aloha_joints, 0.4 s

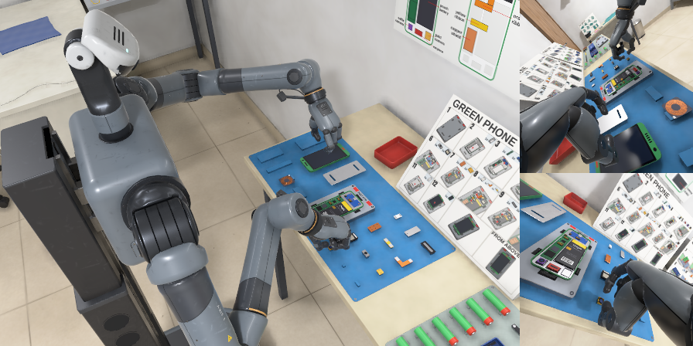R joints -2 38 -39 133 -4 -85 62, 440 -162 24, 0 1 -100, 98 -18 0, 5, tips 17 31 107, 25 61 109, 6 44 74, -13 40 66. L joints 44 48 -38 96 89 -73 -43, 583 124 86, 0 0 -100, -11 99 0, 22, tips 17 -19 108, 26 -73 110, 6 -44 75, -13 -40 67. Torso joints 681. Base. Camera 71 -787 981, 23 69 -69, 91 -41 -11
[0.766, 0.846, -0.671, 1.670, 1.557, -1.266, -0.745, 0.23, 0.017, -0.019, 0.108, 0.026, -0.073, 0.110, 0.006, -0.044, 0.075, -0.013, -0.040, 0.067, -0.029, 0.671, -0.688, 2.319, -0.073, -1.483, 1.074, 0.05, 0.017, 0.031, 0.107, 0.025, 0.061, 0.109, 0.006, 0.044, 0.074, -0.013, 0.040, 0.066, 0.681, 0.000, 0.000, 0.000]

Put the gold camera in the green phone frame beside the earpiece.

[0.767, 0.846, -0.671, 1.670, 1.557, -1.266, -0.744, 0.23, 0.017, -0.019, 0.108, 0.026, -0.072, 0.110, 0.006, -0.043, 0.074, -0.013, -0.040, 0.067, -0.034, 0.673, -0.690, 2.310, -0.080, -1.471, 1.076, 0.05, 0.017, 0.031, 0.107, 0.025, 0.061, 0.109, 0.006, 0.044, 0.074, -0.013, 0.040, 0.066, 0.681, 0.000, 0.000, 0.000]
